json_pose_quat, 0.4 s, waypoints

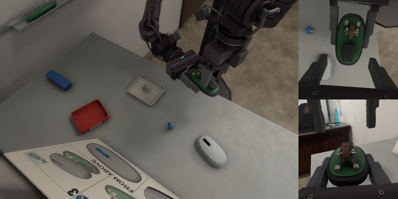R 383 158 130, 20 98 0, 98 -20 0, 57. L 388 181 194, 0 0 -100, -98 17 0, 70. Camera 749 275 595, -38 -37 -85, -68 73 -1
{"right": {"position": [0.383, 0.158, 0.130], "rotation": [0.445, -0.548, -0.448, -0.548], "gripper": 0.057}, "left": {"position": [0.388, 0.181, 0.194], "rotation": [0.001, -0.643, 0.766, 0.002], "gripper": 0.070}}

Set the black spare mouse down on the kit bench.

{"right": {"position": [0.383, 0.158, 0.131], "gripper": 0.047}, "left": {"position": [0.385, 0.171, 0.163], "rotation": [0.001, -0.631, 0.776, 0.000], "gripper": 0.034}}
